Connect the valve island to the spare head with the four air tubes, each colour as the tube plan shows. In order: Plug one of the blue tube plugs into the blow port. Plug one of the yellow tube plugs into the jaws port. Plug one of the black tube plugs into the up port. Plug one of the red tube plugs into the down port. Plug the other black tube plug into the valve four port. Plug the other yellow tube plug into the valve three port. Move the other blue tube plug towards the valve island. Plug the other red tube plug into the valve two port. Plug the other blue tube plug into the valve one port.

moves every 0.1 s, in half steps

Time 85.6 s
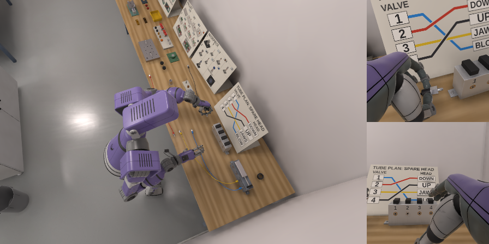C563 R524846376544563564584445496096t515488623i521606624m504606625r487607622e422848305 L549852443517590460408501461000t517465606i522444607m507455563r490457556e448832472

hold
L500500500t502492496i498508496
Lt502495498i498505498
Lt502496498
Li500505497
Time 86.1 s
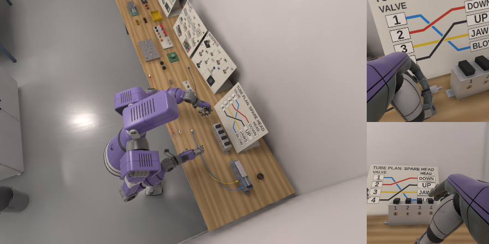C563 R524846376544563564584445496096t515488623i521606624m504606625r487607622e422848305 L549852442517590460408500461001t518466606i519444608m507455563r490457556e448832472

Lt501496498i500505497
hold
hold
hold
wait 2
B500499500
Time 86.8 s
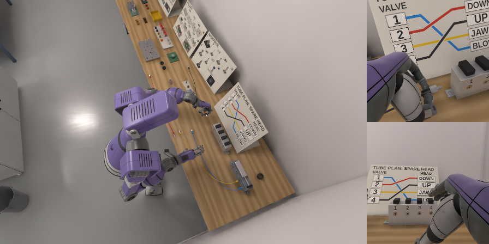C563 R524846376544563564584445496096t515488623i521606624m504606625r487607622e422848305 L549852442517590460408500461002t519466606i518443608m507455563r490457556e448832472

B500496500
B499492500
B498487500
B498483500
B498480500
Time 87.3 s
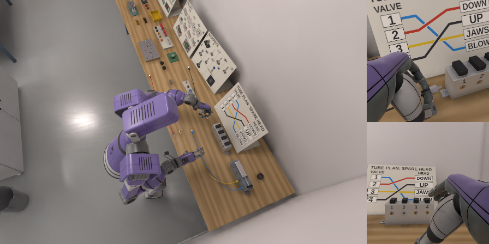C563 R524846371544563564584445496096t515488623i521606624m504606625r487607622e422848300 L549852437517590460408500461002t519466606i518443608m507455563r490457556e449832467

L500500498 B497476500
B497473500
B497470500
B496467500
B496465500
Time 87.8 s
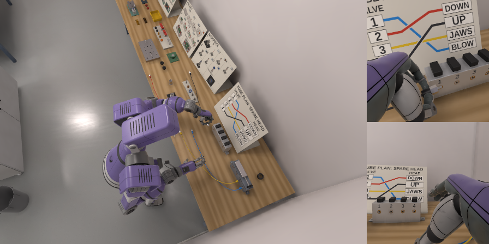C563 R525846356544563564584445496096t515488623i521606624m504606625r487607622e423848285 L550852422517590460408500461002t519466606i518443608m507455563r490457556e449832452

B496464500
B496463500
B496463501
B496462501
B496463500
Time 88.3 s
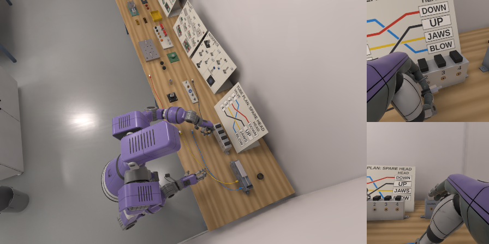C563 R526846335544563564584445496096t515488623i521606624m504606625r487607622e425848264 L551852402517590460408500461002t519466606i518443608m507455563r490457556e451832431

Lt499496498 B496464500
B496464500
B496466500
B496469500
B496472500
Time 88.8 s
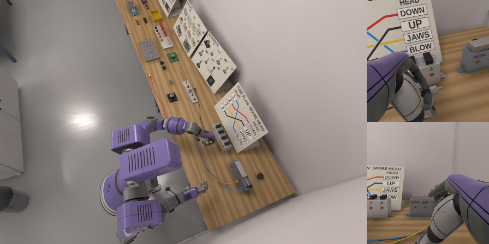C563 R527846316544563564584445496096t515488623i521606624m504606625r487607622e426848245 L552852382517590460408500461002t518466606i518443608m507455563r490457556e452832412

B497475500
B498478500
B498482500
B498486500
B499490500
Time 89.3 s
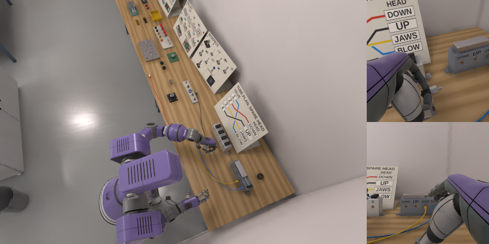C563 R528846305544563564584445496096t515488623i521606624m504606625r487607622e426848234 L553852371517590460408500461002t518466606i518443608m507455563r490457556e452832401

B500494500
hold
hold
hold
hold
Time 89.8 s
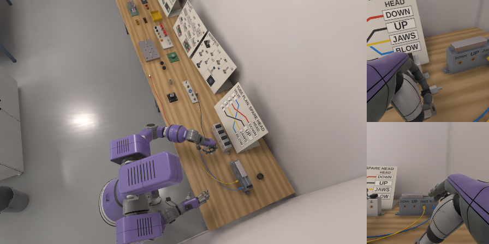C563 R528846304544563564584445496096t515488623i521606624m504606625r487607622e427848233 L553852370517590460408500461002t518466606i518443608m507455563r490457556e453832400

hold
hold
hold
hold
E514494
E542484
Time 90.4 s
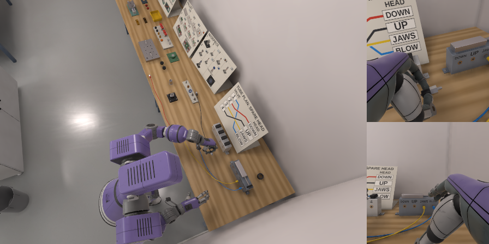C563 R528846304544563564584445496096t515488623i521606624m504606625r487607622e426848233 L553852370517590460408500461002t518466606i518443608m507455563r490457556e453832400

E574472
E597464
E600463
E580470
hold
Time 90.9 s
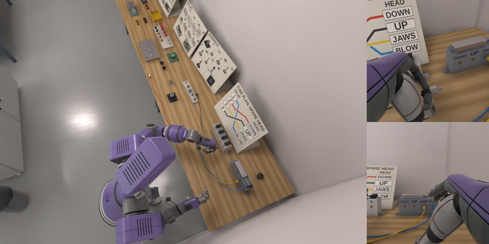C563 R528846304544563564584445496096t515488623i521606624m504606625r487607622e426848233 L553852370517590460408500461002t518466606i518443608m507455563r490457556e453832400

hold
hold
hold
hold
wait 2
L509506486492486504500
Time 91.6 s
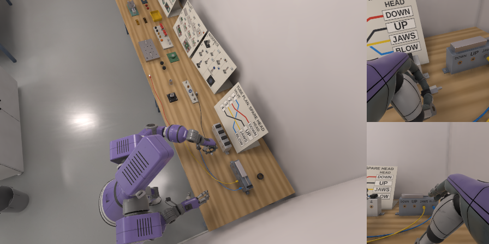C563 R528846304544563564584445496096t515488623i521606624m504606625r487607622e426848233 L553852370518590459408500460002t518466606i518443608m507455563r490457556e453832400

L516512472484470507500
L522516461480460512500i501506497
L524518458477456512500
L524518458477456512500t500494497i501507496
L522518458477456512500t501493496i502508495
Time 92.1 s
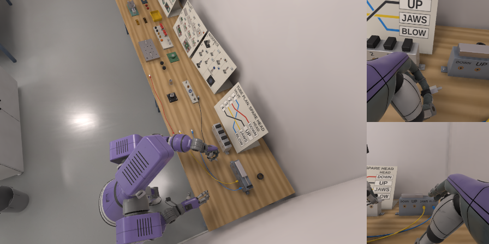C563 R528846304544563564584445496096t515488623i521606624m504606625r487607622e426848233 L560856359526582449431479431002t517466606i518444608m507455563r490457556e461840386

L523518457477454512500t500494497i501507496
L523518457478456511500t501493497i502508496
L523518457478456511500t501492496i502509496
L524518455477456512500t501493496i502508496e533504447
L523518457477456512500t501492495i501508495e535492470
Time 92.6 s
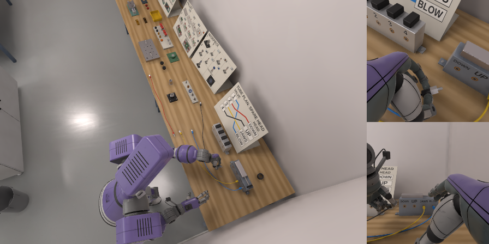C563 R528846304544563564584445496096t515488623i521606624m504606625r487607622e426848233 L566861347540574446467457416002t517466607i520444608m507455563r490457556e470844368

L523518457477456512500t501493496i500507496e536486478
L524516455475456511500t501492495i500508495e536484478
L521518455477456512500t501491495i500509495e536484478
L521518455477456512500t501489494i501510495e538482477
L524516458477456512500e537480474
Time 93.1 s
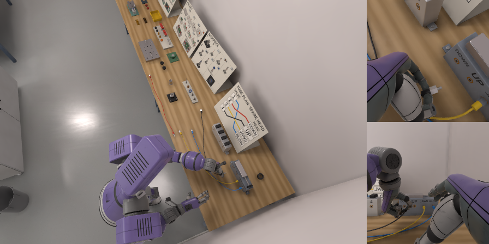C563 R528846304544563564584445496096t515488623i521606624m504606625r487607622e426848233 L573865335554567450507437423001t517466606i519444607m507455563r490457556e480840362

L529516462477458512500t502491495i502509496e536480462
L535518470480462509500t501494496i501506497e535482454
L540512489488478505500t501493496e533478470
L540508508t501492495i501508495
L525504510t501490495i502509495
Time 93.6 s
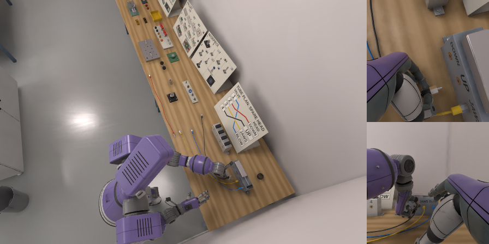C563 R528846304544563564584445496096t515488623i521606624m504606625r487607622e426848233 L583869332561565454527429435001t518466606i519444608m507455563r490457556e489834354

Lt501489494i502510494
Lt501491495i502508496
Lt501494497i501505498
Lt501496497i501504498
hold
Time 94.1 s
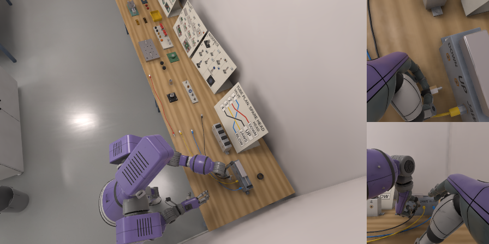C563 R528846304544563564584445496096t515488623i521606624m504606625r487607622e426848233 L584869332561565454527429435002t518466606i519444608m507455563r490457556e490834354

hold
hold
hold
hold
hold
L510500503
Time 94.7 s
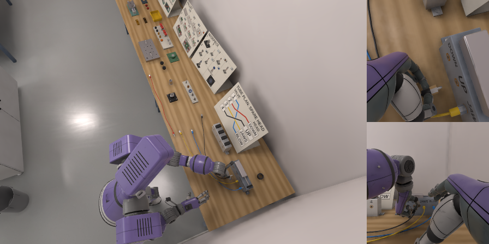C563 R528846304544563564584445496096t515488623i521606624m504606625r487607622e426848233 L584869332561565454527429435002t518466606i519443608m507455563r490457556e490834354

L518500507499500502500
L521500509
L519500508499500502500
L516500506
L515500504
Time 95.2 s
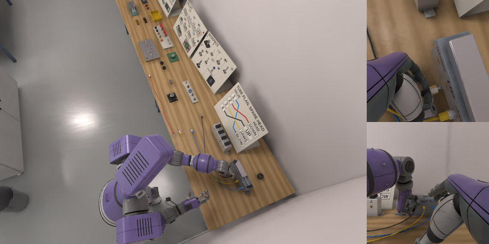C563 R528846304544563564584445496096t515488623i521606624m504606625r487607622e426848233 L589869334560565453527429435002t518466606i519443608m507455563r490457556e494830354

L512500505
L512500505
L512498505
L513496503i500506497
L515496504t501494497i501507496
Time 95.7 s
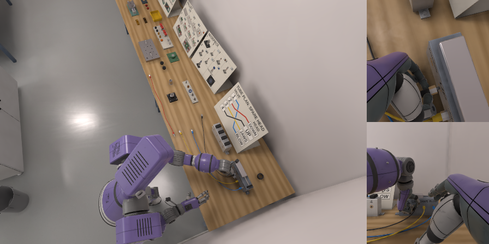C563 R528846304544563564584445496096t515488623i521606624m504606625r487607622e426848233 L591869335560565453527429435002t517466606i519443608m507455563r490457556e496827353

L516496506i502508496
L515494507t501492496i502509495
L515492507i502510495
L515492507t502491495i501511494
L515490507
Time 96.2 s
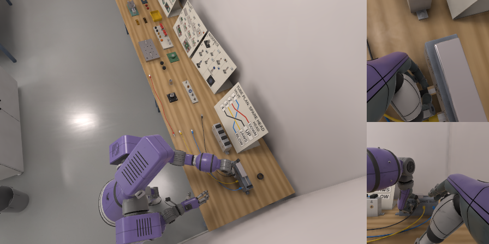C563 R528846304544563564584445496096t515488623i521606624m504606625r487607622e426848233 L593869335560565454528429435001t516465605i518443608m507455563r490457556e498825353

L513492506
L509492505t503491496
L505494504501500498500
L502498501
L497502500
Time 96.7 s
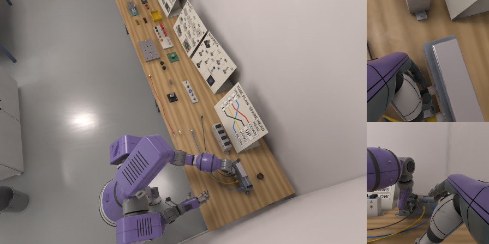C563 R528846304544563564584445496096t515488623i521606624m504606625r487607622e427848233 L593869336560566454528429435001t517465606i518443608m507455563r490457556e498825353

L494504498
hold
L496502499t501491495
Lt501490495i502511494
hold
Lt501492496i502508495
L497502500t500497499i500503499
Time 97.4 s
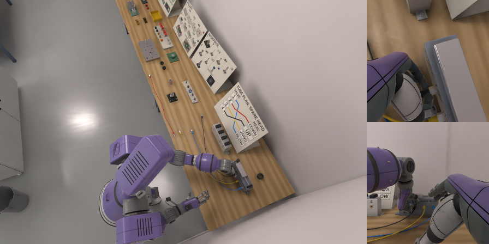C563 R528847304544563564584445496096t515488623i521606624m504606625r487607622e426848233 L593869335560565454527429435002t518466606i518444608m507455563r490457556e497826353

L500502500t500501500i500499500
Li500498500
Lt500502500i500498500
Lt500503500i499498499
Lt500506500i499493499m500500502r500501502
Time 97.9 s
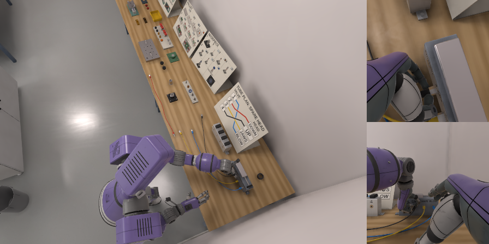C563 R528846304544563564584445496096t515488623i521606624m504606625r487607622e426848233 L593869335560566454528429435005t518468606i518441608m507455563r490457556e497826353

Lt499510501i499490500m500501506r500501505
L497496503t499506501i499492500r500503507
L480482512t499502500m499500506r500502507
L460470524501502498500m499500506r500501505
L440474541505512497500r500500503
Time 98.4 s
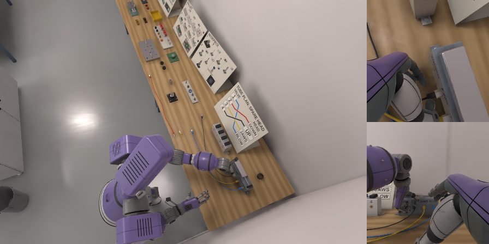C563 R528846304544563564584445496096t515488623i521606624m504606625r487607622e427848233 L588866338560565454527429435017t517475607i517432608m506456571r490460564e494830356

L426484555512524495500r500500502e437542580
L417494563518532491500e425536597
L414498566519538490500m500500501e415528596
L411500567520540491500
L411500570520540491500
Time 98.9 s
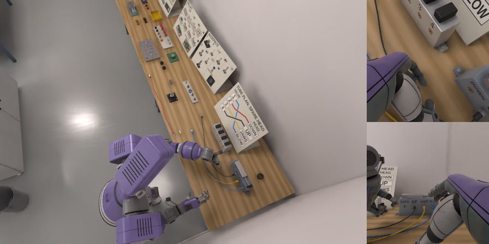C563 R528846304544563564584445496096t515488623i521606624m504606625r487607622e427848233 L566864354551569449501440420016t517475607i517432608m506457574r490460566e473839379

L411500570520538491500
L414498566519538490500
L415498565519538490500e395466587
L414500566520538491500e390448586
L413500568520538491500e390432580
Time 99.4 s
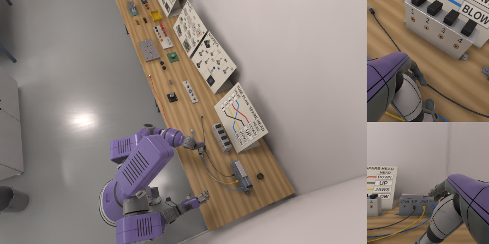C563 R528846304544563564584445496096t515488623i521606624m504606625r487607622e427848233 L541864373539575447466458416016t517475607i517432608m506457574r490460566e444832402

L415498565518536491500e392416571
L418500562518534491500e400400565
L426498555516532490500e417392553
L431500552515530491500e425400537
L437500544514528493500e430436509
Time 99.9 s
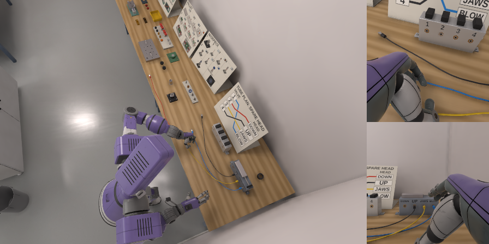C563 R528847304544563564584445496096t515488623i521606624m504606625r487607622e427848233 L520863389529581449438476426016t517475607i517432608m506457574r490460566e419806417

L437500544515528494500e423472486
L427504554515530494500e411484473
L418502562518532491500e415464474
L417506563518532491500e427452479
L425510560516528493500e441472474
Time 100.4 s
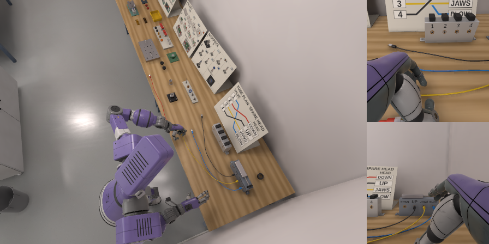C563 R528846304544563564584445496096t515488623i521606624m504606625r487607622e427848233 L499864403522586454418491444016t517475607i517432608m506457574r490460566e397797412

L431516555514522496500e448502465
L436516549511518496500e453522459
L443518541509518495500e462526461
L447520536508516496500
L467512522504510498500
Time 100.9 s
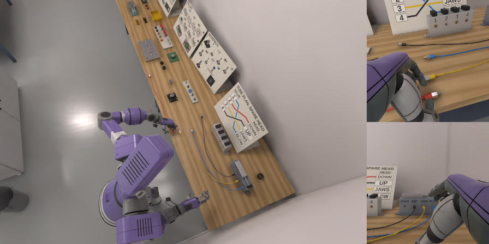C563 R528846304544563564584445496096t515488623i521606624m504606625r487607622e427848233 L482868416518590460409500459016t517475607i517432608m506457574r490460566e386801402

L488506508
L499500502
hold
L500502500
L516516503500502500500
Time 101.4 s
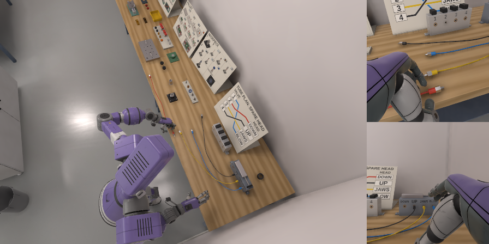C563 R528846304544563564584445496096t515488623i521606624m504606625r487607622e427848233 L481869417518590460408500460016t517475607i517432608m506457574r490460566e385801401

L536530504
L540538502502504501500
L528538497t500498500i500502500
L516534493t501495500i501505500
L508530491
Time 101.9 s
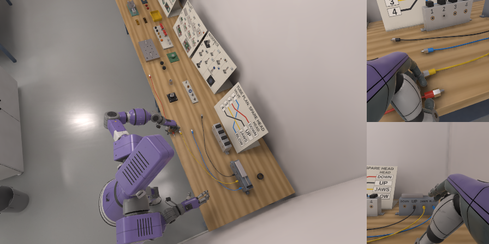C563 R528846304544563564584445496096t515488623i521606624m504606625r487607622e427848233 L488878417516590460407500463014t517473607i517433608m506457574r490460566e394806406

L504518493t500496500i500505500
Li500505500
Li500505500
Lt500498500i501505500
Lt500497500i501505500
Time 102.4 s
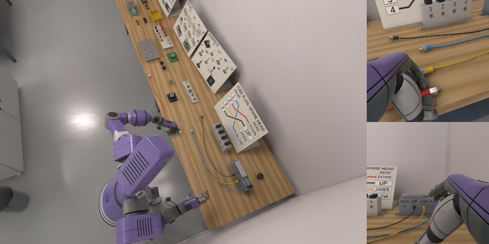C563 R528846304544563564584445496096t515488623i521606624m504606625r487607622e427848233 L489880416516590460407500462006t518469606i518440608m506457574r490460566e395807406

Lt500496500i501505500
Lt499496500i500505500
Lt500500499i500501499
Lt500496498i501505497m500500498r500500498
Lt501492495i502508494m500500497r500500497
